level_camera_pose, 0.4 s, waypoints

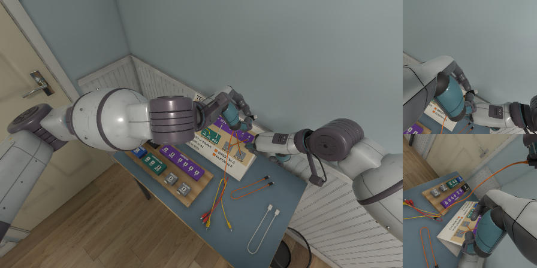R 237 555 331, 14 97 22, -88 2 47, 17, tips 24 32 133, 26 84 135, 9 54 93. L 144 380 346, 79 61 -1, -2 0 -100, 0, tips 25 -42 134, 27 -70 137, 9 -56 78. Base. Camera 910, 3 80 61, 100 -3 0
R559639333514597522412502547017t500500500i500500500m500500500 L536595336579561499498500400000t500500500i500500500m500500500 B500500500

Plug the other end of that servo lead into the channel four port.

Rt500499500 L537596338576561521526501404000t503479488i504518489
